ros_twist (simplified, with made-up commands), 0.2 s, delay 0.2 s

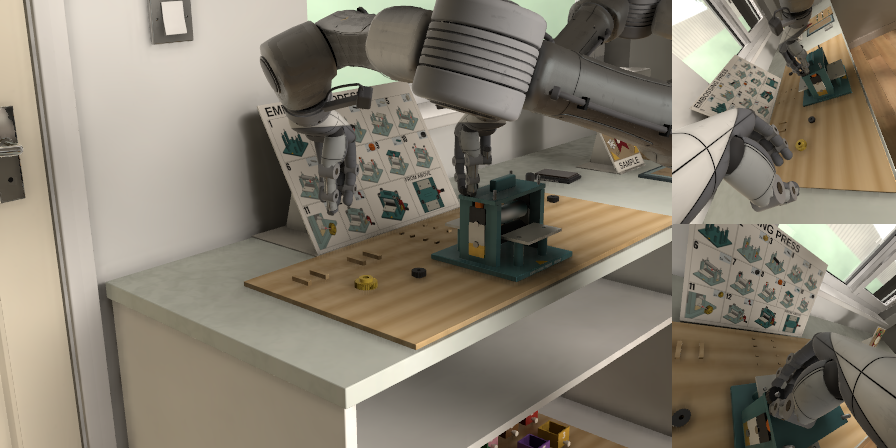R 586 72 911, 0 0 -100, 76 -65 0, 11, tips 16 34 135, 27 63 136, 6 60 135, -11 44 68. L 567 402 958, 0 0 -100, -50 87 0, 29, tips 15 -28 134, 25 -74 135, 7 -74 135, -12 -74 131. Base. Camera -283 1229 1281, 69 -67 -29, -70 -71 -3

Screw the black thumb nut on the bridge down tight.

right_twist: {linear: {x: 0.000, y: -0.002, z: -0.001}, angular: {x: 0.00, y: 0.00, z: -0.02}}
right_gripper: {position: 0.000}
right_thumb: {thumb_x: 0.000, thumb_y: 0.000, thumb_z: 0.000}
right_index: {index_x: 0.000, index_y: 0.000, index_z: 0.000}
right_middle: {middle_x: 0.000, middle_y: 0.000, middle_z: 0.000}
right_ring: {ring_x: 0.000, ring_y: 0.000, ring_z: 0.000}
left_twist: {linear: {x: 0.000, y: 0.000, z: 0.000}, angular: {x: 0.00, y: 0.00, z: 0.00}}
left_gripper: {position: 0.029}
left_thumb: {thumb_x: 0.000, thumb_y: 0.000, thumb_z: 0.000}
left_index: {index_x: 0.000, index_y: 0.000, index_z: 0.000}
left_middle: {middle_x: 0.000, middle_y: 0.000, middle_z: 0.000}
left_ring: {ring_x: 0.000, ring_y: 0.000, ring_z: 0.000}
cmd_vel: {linear: {x: 0.000, y: 0.000}, angular: {z: 0.00}}
